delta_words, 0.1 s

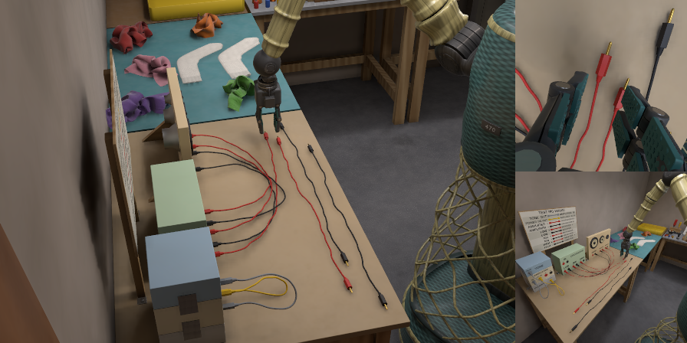R 0 1123 1793, 0 100 2, 99 0 13, 40. Base. Camera 1193, -2 59 81, 100 3 0

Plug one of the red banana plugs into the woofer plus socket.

R left 1 down 7 away 1 close 18 B500500500
